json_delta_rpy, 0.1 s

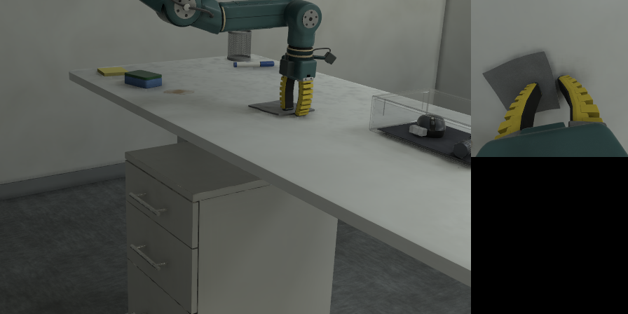R 444 -119 888, 0 5 -100, 0 -100 -5, 35. Camera -629 -1392 1322, 55 77 -32, 82 -57 3

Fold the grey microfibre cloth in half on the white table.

{"arm": {"grip": 0.00}}
